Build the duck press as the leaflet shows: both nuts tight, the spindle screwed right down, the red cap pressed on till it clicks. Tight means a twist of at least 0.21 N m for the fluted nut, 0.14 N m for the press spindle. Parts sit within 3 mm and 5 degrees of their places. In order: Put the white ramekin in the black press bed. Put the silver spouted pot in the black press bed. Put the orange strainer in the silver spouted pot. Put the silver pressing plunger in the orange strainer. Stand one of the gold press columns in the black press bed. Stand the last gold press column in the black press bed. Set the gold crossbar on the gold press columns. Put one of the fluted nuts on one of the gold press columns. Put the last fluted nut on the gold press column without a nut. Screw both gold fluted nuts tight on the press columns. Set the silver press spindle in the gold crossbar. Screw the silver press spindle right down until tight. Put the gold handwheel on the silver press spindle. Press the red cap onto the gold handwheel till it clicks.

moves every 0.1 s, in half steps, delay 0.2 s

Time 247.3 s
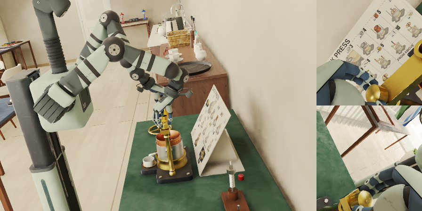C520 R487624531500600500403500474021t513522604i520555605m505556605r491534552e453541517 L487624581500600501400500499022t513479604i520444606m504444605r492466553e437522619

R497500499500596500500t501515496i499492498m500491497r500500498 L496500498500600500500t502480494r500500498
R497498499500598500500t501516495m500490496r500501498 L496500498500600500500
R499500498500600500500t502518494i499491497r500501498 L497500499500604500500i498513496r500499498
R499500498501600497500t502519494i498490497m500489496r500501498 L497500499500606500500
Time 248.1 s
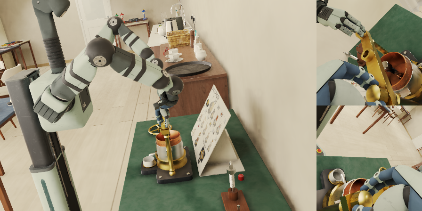C520 R486624531500600500466500594021t513522604i520555605m505556605r491536548e444535479 L487624581500600500494500600022t512479604i520446606m506445605r492465548e443533635

R501500497499600498500 L497500499500604500500
R501500497499602498500 L497500499500604500500
R499500496499602498500 L496500501500604500500
R499500496499600498500 L497502499503604501500
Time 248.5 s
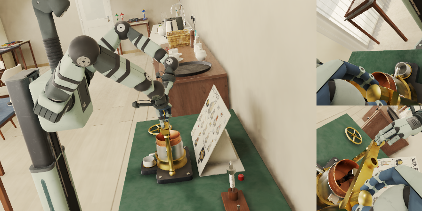C520 R486624531500600500541500591021t514522604i520555605m506556605r491536547e436529473 L487624581500600499568500573022t514479604i520445606m506445605r492465547e452538621

R499502496497600499500e500468570 L497502499503604501500
R498502497498598501500e515488572 L497500499500598500500
R497500495498594501500t499519493i499489496e524496581 L497500499500592500500t501478493m499508498r500499500
R497500495497596499500t499518494 L497500499502566499500
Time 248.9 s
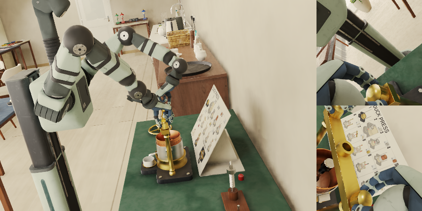C520 R486624532500600500593500538021t514523604i520555605m506556605r491536547e435523485 L487624581500600500600500503022t514479604i520445606m506445604r492465547e454542600

R498500497497596499500m499489496 L497500499500526500500
R498500497497572499500t499520494
R497500495497530499500
R495500493m499488495 L498500497502498499500
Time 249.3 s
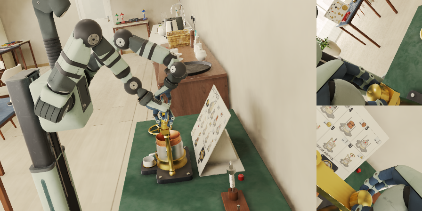C520 R487624532500600500595500469021t513522604i521554605m506556605r491536547e437522508 L487624581499600499593501464021t514479604i520445606m505446605r492464547e452542591

hold
Rt501518494i498491497m500490496 Lt501481494i498512496m500507497
Rt500508498i499496499m500495498 Lt500491498i499505499m500503499
Rt499500500i500501500m501500500 L496500498499498498500t500501500i500499500m500500501
